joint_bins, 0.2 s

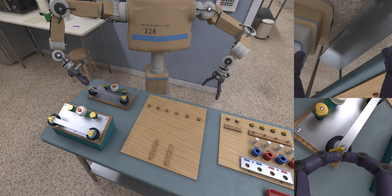R joints -50 118 -32 92 32 42 113, 278 -466 979, 22 62 -75, 90 17 41, 0, tips 0 -10 130, 0 6 131. L joints 29 65 -42 115 -76 -16 -35, 293 340 916, 8 -24 -97, 94 34 0, 126, tips 0 75 146, 0 -74 147. Torso joints 620. Base. Camera 1078 -120 1653, -70 3 -71, 4 100 0

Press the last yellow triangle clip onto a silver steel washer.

128 125 128 127 128 128 129 60 128 114 129 128 145 128 128 128 128 128 128 128 128 255 128 128 128 128 128 128 128 128 128 128
